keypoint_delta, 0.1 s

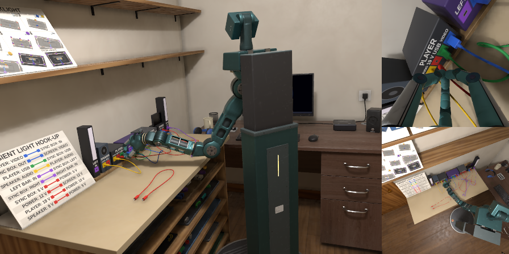R -400 541 1630, -69 66 28, 62 75 -23, 0, tips 0 -7 152, 7 4 149, -7 4 149. Base. Camera 1426, -2 25 97, 100 9 0

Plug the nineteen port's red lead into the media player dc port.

R498504503497496501496496502t500508496i485492489m515492489
